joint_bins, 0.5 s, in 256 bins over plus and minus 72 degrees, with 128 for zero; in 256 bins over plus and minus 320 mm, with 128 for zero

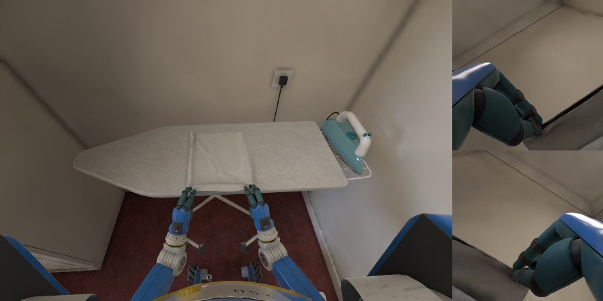R joints -23 13 -30 93 11 59 -11, 410 -93 932, 97 26 -3, 3 1 100, 0, tips 14 35 123, 21 45 124, 3 45 125. L joints -23 12 -28 93 9 59 -9, 411 96 933, 96 -26 -3, -3 0 -100, 0, tips 11 -33 124, 20 -38 121, 4 -45 125. Torso joints 707. Base. Head -3 51. Camera 128 -4 1492, 63 -3 -78, -5 -100 0

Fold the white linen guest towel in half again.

112 132 129 172 128 97 124 1 128 128 128 128 128 128 128 128 128 112 133 128 173 128 96 124 0 128 127 127 128 129 128 128 128 128 128 128 128 128 128 128
